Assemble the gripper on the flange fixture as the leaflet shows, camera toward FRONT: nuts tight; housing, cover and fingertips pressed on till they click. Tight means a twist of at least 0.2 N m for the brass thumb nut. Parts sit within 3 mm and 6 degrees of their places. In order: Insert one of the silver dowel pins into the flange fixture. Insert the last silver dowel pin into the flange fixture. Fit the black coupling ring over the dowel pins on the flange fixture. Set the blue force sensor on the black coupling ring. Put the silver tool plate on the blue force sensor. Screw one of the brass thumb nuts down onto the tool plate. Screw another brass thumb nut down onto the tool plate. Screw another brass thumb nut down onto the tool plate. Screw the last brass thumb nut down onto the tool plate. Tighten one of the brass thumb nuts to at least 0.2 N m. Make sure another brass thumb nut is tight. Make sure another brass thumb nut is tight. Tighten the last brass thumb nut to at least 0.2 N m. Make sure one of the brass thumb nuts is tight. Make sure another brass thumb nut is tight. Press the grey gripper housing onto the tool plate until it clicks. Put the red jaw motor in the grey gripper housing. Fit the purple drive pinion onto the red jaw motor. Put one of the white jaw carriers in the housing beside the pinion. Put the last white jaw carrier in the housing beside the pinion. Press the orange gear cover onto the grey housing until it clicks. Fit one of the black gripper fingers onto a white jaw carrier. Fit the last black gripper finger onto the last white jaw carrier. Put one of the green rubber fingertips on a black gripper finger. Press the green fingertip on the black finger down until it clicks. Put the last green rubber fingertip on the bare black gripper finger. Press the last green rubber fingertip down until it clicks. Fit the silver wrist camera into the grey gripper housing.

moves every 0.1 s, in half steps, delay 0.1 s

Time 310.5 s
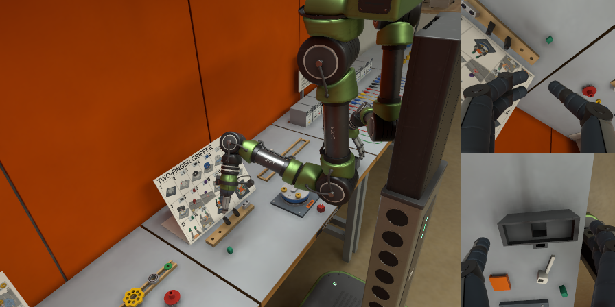C533 R612745607500600500579500438126t500425645i512574647m488574646e616659516 L472703475481598509494508400027t500523646i512479647m488478646e560662450

L502458352479514471500
L502462372486512473500
L501470402492512478500
L498478430496510485500
L497486458498506491500
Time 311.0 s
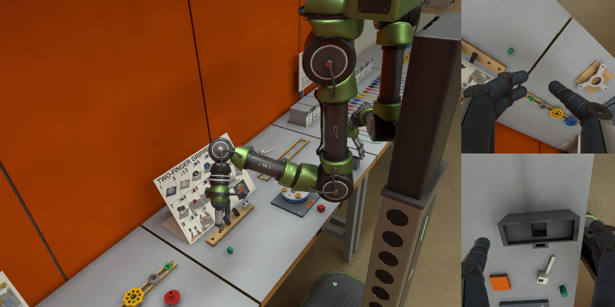C533 R612745607500600500579500438126t500425645i512574647m488574646e616659516 L472696450498600501486501401027t500523646i512479647m488478646e558662454

L498494478
hold
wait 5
L503500500
hold
hold
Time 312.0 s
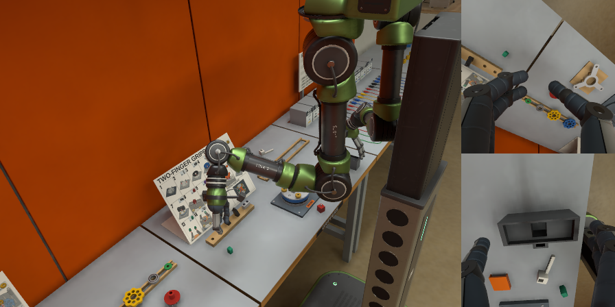C533 R612745607500600500579500438126t500425645i512574647m488574646e616659516 L472695448500600500484500401027t500523646i512479647m488478646e557662454

R502512499
R502524499
R502540499
R502548499
R501546502
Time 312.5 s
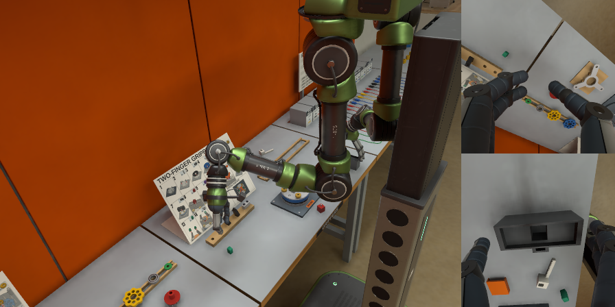C533 R612750607500600500579500438126t500425645i512574647m488574646e616660518 L472695448500600500484500401027t500523646i512479647m488478646e557662454

R501538502
R502524499
R502512499
hold
hold
